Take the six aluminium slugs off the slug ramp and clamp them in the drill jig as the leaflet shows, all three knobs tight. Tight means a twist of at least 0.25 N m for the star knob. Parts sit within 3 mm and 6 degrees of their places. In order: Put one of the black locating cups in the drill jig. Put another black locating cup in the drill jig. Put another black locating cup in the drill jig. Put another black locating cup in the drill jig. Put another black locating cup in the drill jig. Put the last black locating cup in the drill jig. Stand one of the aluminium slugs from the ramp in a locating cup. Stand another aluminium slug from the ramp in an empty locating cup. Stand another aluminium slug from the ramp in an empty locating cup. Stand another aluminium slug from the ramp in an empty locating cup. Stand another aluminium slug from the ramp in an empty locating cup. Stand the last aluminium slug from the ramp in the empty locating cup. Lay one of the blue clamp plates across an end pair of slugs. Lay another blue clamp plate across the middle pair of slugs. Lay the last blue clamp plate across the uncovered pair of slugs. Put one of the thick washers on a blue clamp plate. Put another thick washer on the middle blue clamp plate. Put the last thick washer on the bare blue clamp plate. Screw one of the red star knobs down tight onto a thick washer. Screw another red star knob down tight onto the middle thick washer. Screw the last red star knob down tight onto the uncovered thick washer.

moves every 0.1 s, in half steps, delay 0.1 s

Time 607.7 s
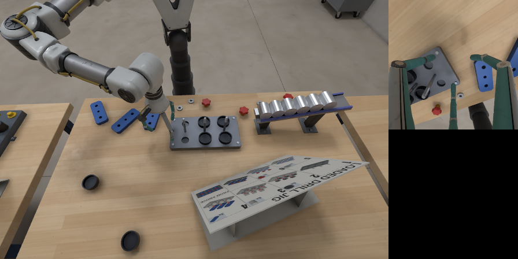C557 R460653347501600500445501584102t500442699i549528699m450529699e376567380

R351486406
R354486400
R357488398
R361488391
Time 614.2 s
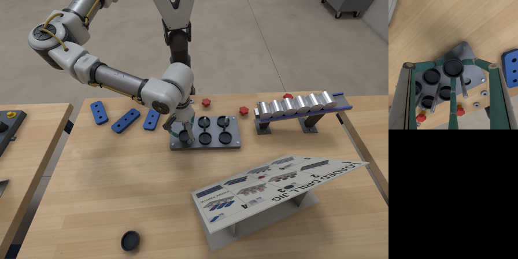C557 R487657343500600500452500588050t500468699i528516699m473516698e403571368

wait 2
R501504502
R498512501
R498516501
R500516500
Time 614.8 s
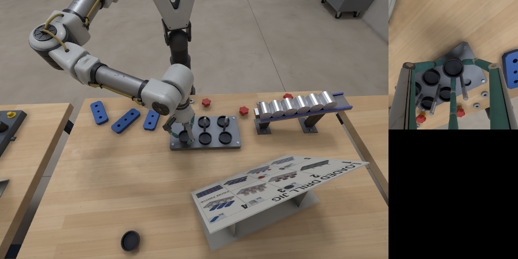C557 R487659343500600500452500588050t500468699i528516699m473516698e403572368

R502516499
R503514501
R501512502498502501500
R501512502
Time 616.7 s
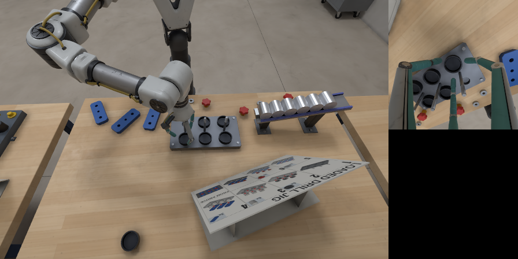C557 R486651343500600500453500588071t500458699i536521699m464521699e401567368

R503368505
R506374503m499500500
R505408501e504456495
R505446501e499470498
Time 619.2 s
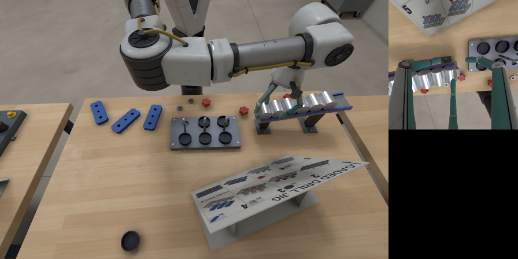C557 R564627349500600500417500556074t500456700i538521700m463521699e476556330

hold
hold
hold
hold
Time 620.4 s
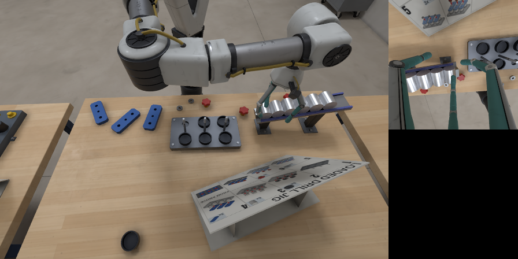C557 R563627349500600500417500556069t500427700i521512702m478513702e476557330

Ri489494499m511493499
Ri489493499m511493499
Ri492495499m510494499
hold
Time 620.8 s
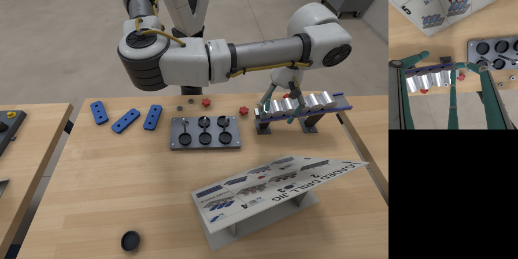C557 R563627349500600500417500556052t500424699i508505700m490505700e476557330

hold
hold
R467504487500502500500
R435510471498506501500
R393516451499508503500
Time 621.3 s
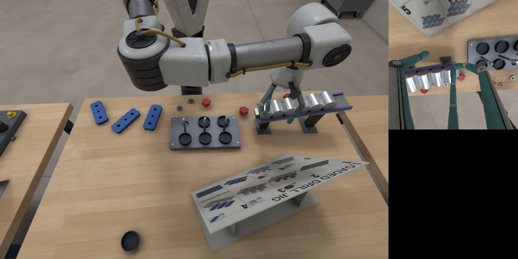C557 R561627348500600500417500556047t500424699i506503700m494503700e473557329

R369520442498512504500
R356524435499514505500
R353526435499516505500
R353528435497518506500
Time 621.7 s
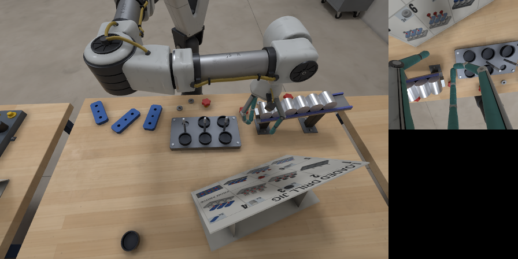C557 R542631338499600499421499561047t500424699i506503700m494503700e452558328

R355528434497520506500
R353528426497520506500
R352528420497522506500e377494534
R353522414495522507500
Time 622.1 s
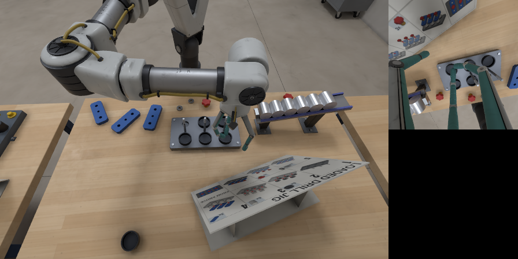C557 R519635326496600498428498569047t500424699i506503700m494503700e431559332

R359518416495522507500
R366516411495522507500
R371516406495522507500
R374518398494524506500
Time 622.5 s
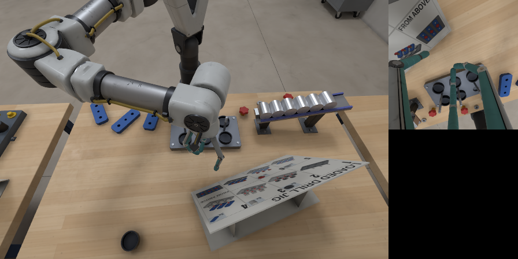C557 R497639312492600497437497577047t500424699i506503700m494503700e416557338

R372520391494522506500
R372518387494522506500
R370516383492520507500
R373514380492520507500
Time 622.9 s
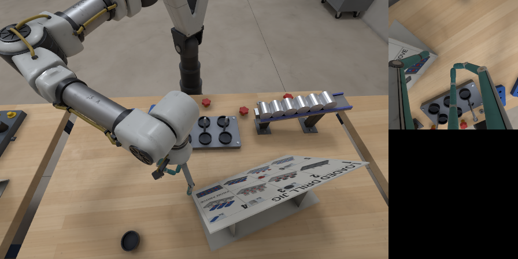C557 R477642294489599496447498585047t500424699i506503700m494503700e408557342

R376516378492518507500
R379518383493516504500
R386520391495514503500e507504496
R396524405495512503500e514504492
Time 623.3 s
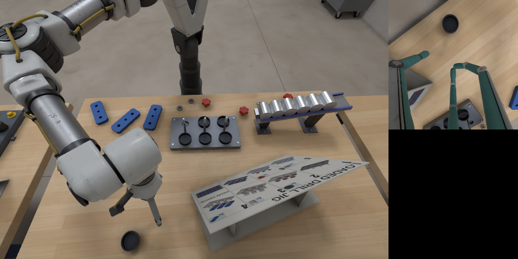C557 R460645277486599495454498589047t500424699i506503700m494503700e407558342

R414528420495510503500
R439536443
R460540463
R478530483
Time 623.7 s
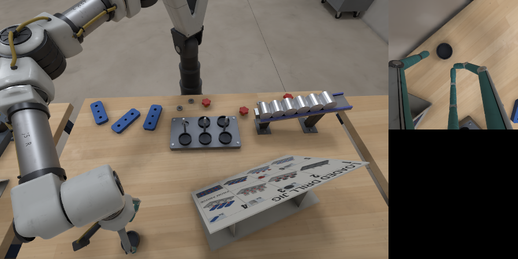C557 R445651262484599494460499592047t500424699i506503700m494503700e410559341

R491518496
hold
hold
hold
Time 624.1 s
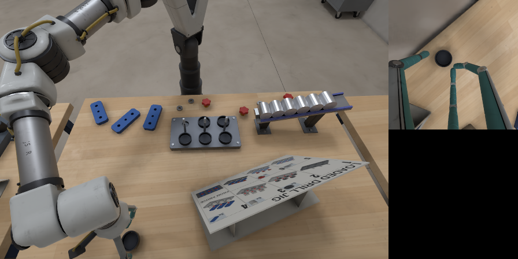C557 R443654260484598493460500592047t500424699i506503700m494503700e411560340

R502516503
R502534503
R499550503
R494552501
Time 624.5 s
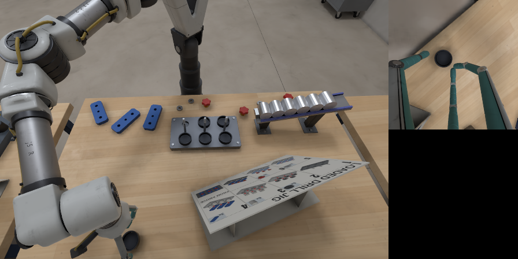C557 R443657260484598493460500592047t500424699i506503700m494503700e412561340

R494548501
R495540503
R499526503
hold
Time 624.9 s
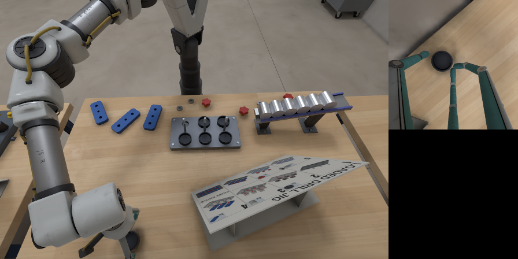C557 R442665260484598493460500592047t500424699i506503700m494503700e414563339

hold
R500498504
hold
hold
R500496504500502500500t500505500i496498500m504498500
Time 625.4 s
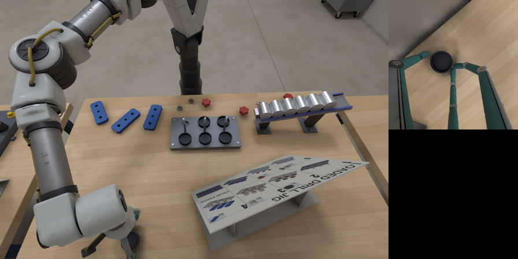C557 R442666260484598493460500592047t500424699i506503700m494503700e414564339

hold
Rt500505500
Rt500505500m503499499
Rt500505500
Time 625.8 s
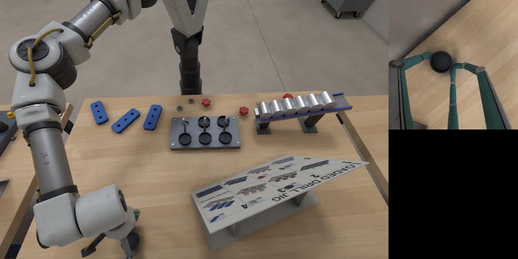C557 R442666260484598493461500592041t500431699i505502701m495502701e414564339

R502496503t500505500
Rt500501500i496499498m504499498
R502496503t500506501i490495496m510495496
Rt500513501i482491492m518491492
Rt500520500i474487487m526487487
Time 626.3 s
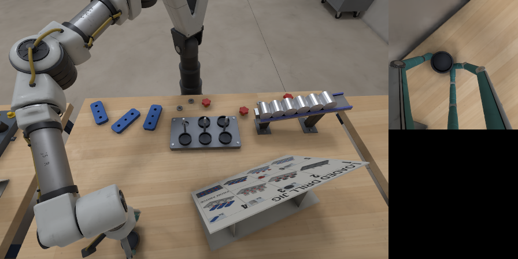C557 R442666260484598493461500592035t500436700i504500700m496500700e414564339

Rt500520499i474487486m526487486
R502494503t500521499i473486486m527486486
R502488503
R502480503
R502468503
R502454503
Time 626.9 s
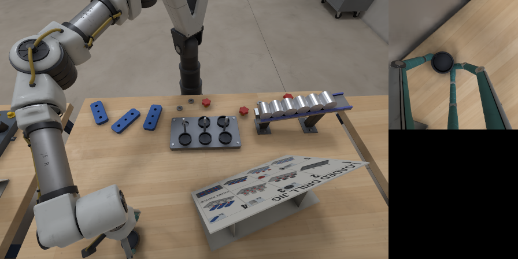C557 R443665259484598493461500592034t500438699i504501700m497501700e414563339

R503444505
R503440505
R501454506
hold
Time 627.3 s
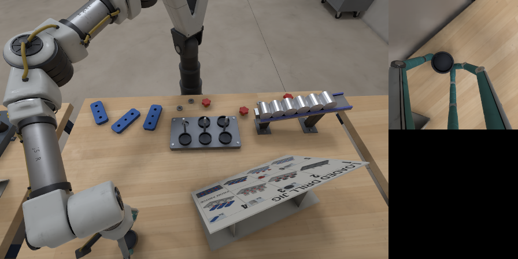C557 R443658260484598493461500592034t500438699i504501700m497501700e412561340

hold
hold
hold
hold
R513494527497502499500
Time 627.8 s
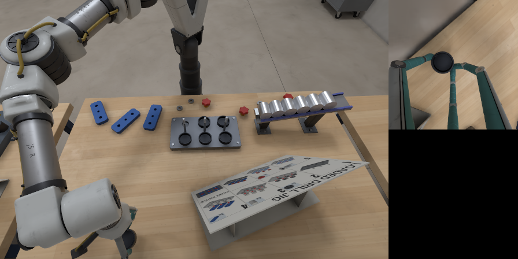C557 R443656260484598494461500592034t500438699i504501700m497501700e411561340

R525496550499506498500
R530506564499510498500
R529516562499512498500
R521530544500512500500
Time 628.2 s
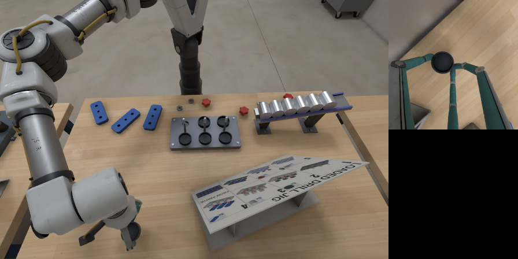C557 R446657267484599493465501594034t500438699i504501700m497501700e408560342

R512538525
R505536513502506499500
R502530508
R501520506
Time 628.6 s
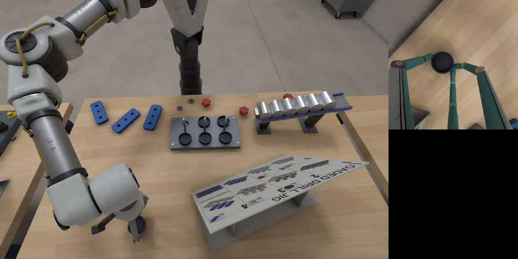C557 R448664270484599495469500595034t500438699i504501700m497501700e409562342

R501514506
hold
hold
hold
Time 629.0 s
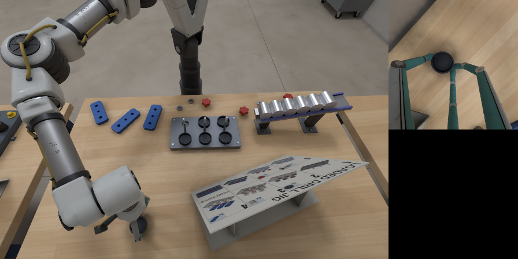C557 R448666270484599495469500595034t500438699i504501700m497501700e409562342

hold
R500496504t500490500i502503500m498503500
Rt500487499
Rt500486499
Rt500491499
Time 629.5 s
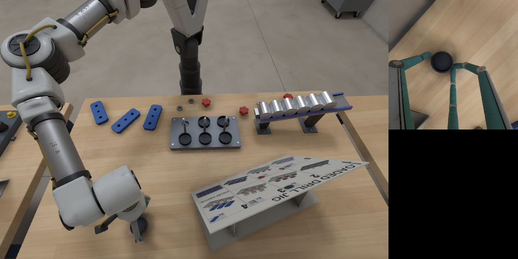C557 R448666270484599495469500595047t500425699i506503700m494503700e409562342

Rt500497501
Rt500501501
Rt500503501
Rt500502500
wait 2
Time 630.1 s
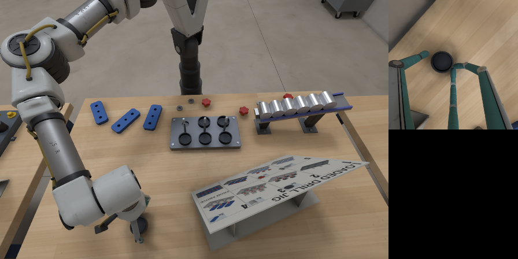C557 R448666270484599495469500595047t500424700i506504700m494503700e409562342

hold
R500494507
R499490510
R499476510
R501462509
R506440506
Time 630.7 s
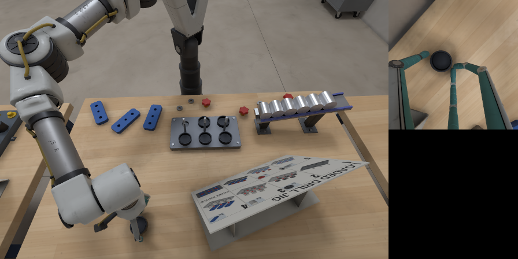C557 R448664271484599495469500595047t500424700i506504700m494503700e408561342

R509428504
R508438502
hold
hold
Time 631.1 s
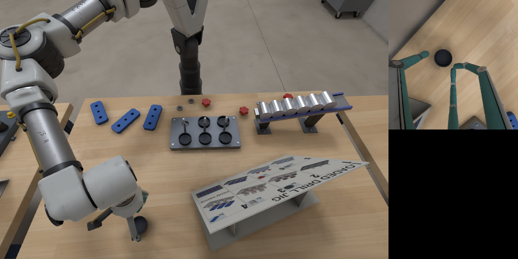C557 R449655271484599495469500595047t500424700i506504700m494503700e406560343

hold
hold
R500492493502476496500t500532500i524514500m476514500
R502490483508452493500t500527500i537521500m463521500
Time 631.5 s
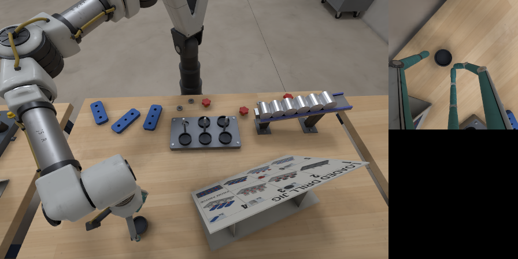C557 R449654271485599495467500594050t500434700i512507700m488507700e406559343

R499488475512432489500t500511499i535520499m464520499
R501488474514426488500t500493500i521512499m478512499e516502491
R501490474511422487500e514500492
R502492476508424486500t500497500
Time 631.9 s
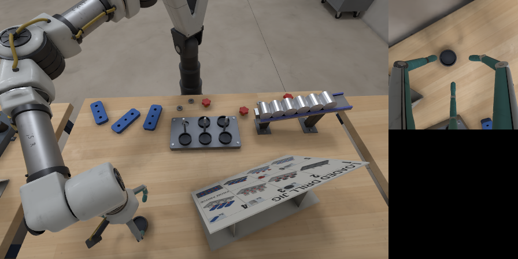C557 R449653267492600497435497576100t500443700i548528700m451528700e407559342

R500502479506434487500m499501500
R500512484506446490500
R498522489503462494500
R500524493501474495500
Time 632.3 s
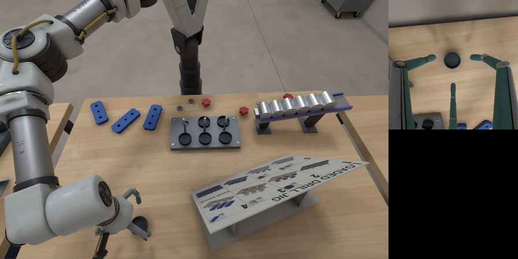C557 R450655263499600500414499551101t500443700i549528700m450528700e410560341

R501518497501484497500
R500510500499492498500
hold
hold
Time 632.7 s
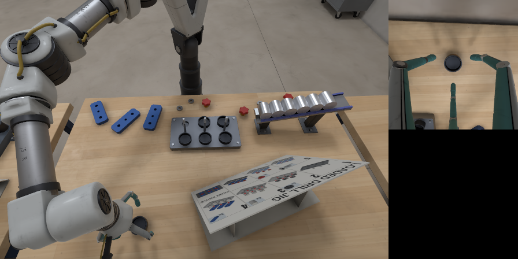C557 R450657263500600500411500545101t500443700i549528700m450529700e411561341

hold
R500496504
R502500503t500503500i498499500m502499500
R503518505t500508500i493496500m507496500
R503536505t500512500i490494500m510494500
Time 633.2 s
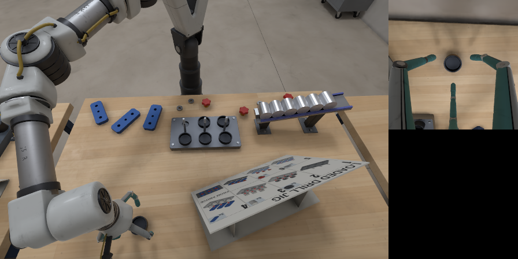C557 R450658263500600500411500545098t500445700i548528700m452528700e411562341

R501546506t500512500i490494500m510494500
R500544504t500512500i490494500m510494500
R500528504t500512500i489494500m511494500
R500514504500502500500t500505500i490495500m510494500
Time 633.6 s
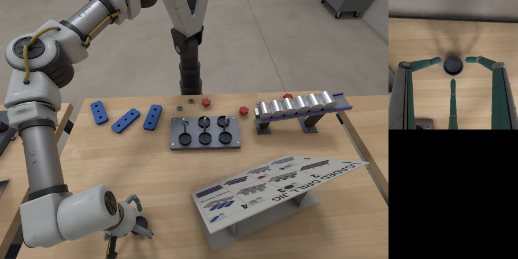C557 R450665263500600500411500545066t500461700i534520700m465520700e412564340

R502502503t500508498i490495498m510495498
R500498504500500500500t500517496i480488494m520489494
R502498503t500526493i469482489m529484490
R500494504t500523494i472483490m526485491
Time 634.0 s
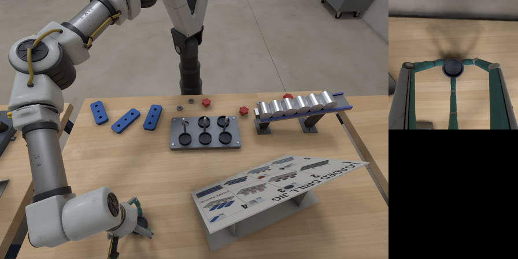C557 R450666263500600500411500546050t500468699i527517699m474516699e413564340

R500478504t500520495i474484491m524485492
R500458504t500518496i477485493m521486493
R500432504i478486493m520487494
R500416504t500517496
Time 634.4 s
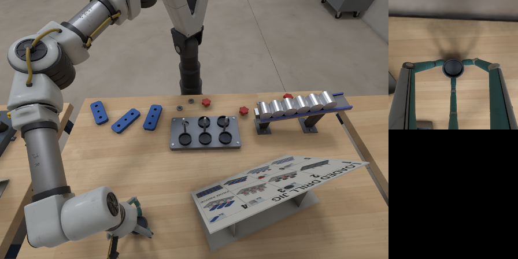C557 R450663263500600500411500545050t500468698i527517699m474516699e411563340

R500428504m520488494
R500452504t500516496i479486493
R500478504
hold
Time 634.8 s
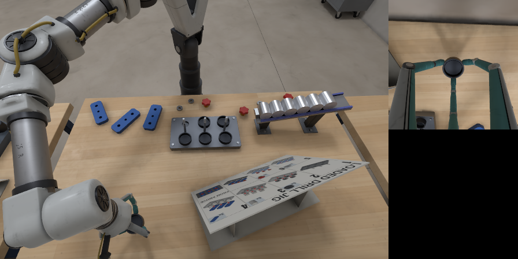C557 R450654263500600500411500545050t500468698i527517699m474516699e409561341

hold
hold
hold
B499502498
B497510492
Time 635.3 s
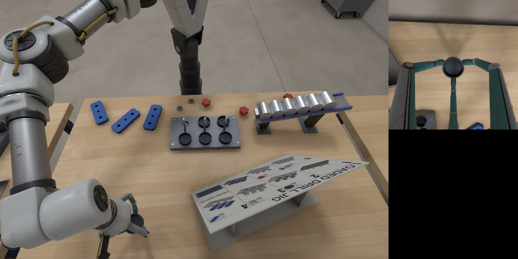C557 R450654263500600500411500545050t500468698i527517699m474516699e409560342

B494521483
B491532473
B489543464
B487552457
